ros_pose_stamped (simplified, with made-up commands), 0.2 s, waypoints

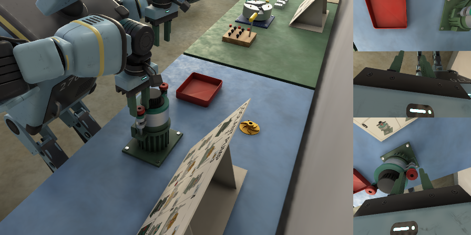R 415 -93 200, 1 -1 -100, -18 -98 0, 37. L 309 210 252, -1 0 -100, -22 -98 0, 43. Base. Camera 793 -615 707, -34 68 -65, 88 47 3
right_pose: {position: {x: 0.4151, y: -0.0934, z: 0.1999}, orientation: {x: 0.996, y: -0.092, z: 0.003, w: 0.003}}
right_gripper: {position: 0.0367}
left_pose: {position: {x: 0.3087, y: 0.2099, z: 0.2518}, orientation: {x: 0.994, y: -0.109, z: -0.003, w: 0.001}}
left_gripper: {position: 0.0425}
base: {forward: 0.0000, left: 0.0000, turn_left: 0.000}

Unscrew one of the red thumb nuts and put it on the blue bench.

right_pose: {position: {x: 0.4153, y: -0.0930, z: 0.1999}, orientation: {x: 0.944, y: -0.330, z: 0.006, w: 0.000}}
left_pose: {position: {x: 0.3088, y: 0.2106, z: 0.2518}, orientation: {x: 0.994, y: -0.109, z: -0.003, w: 0.001}}
base: {forward: -0.0001, left: -0.0002, turn_left: 0.000}
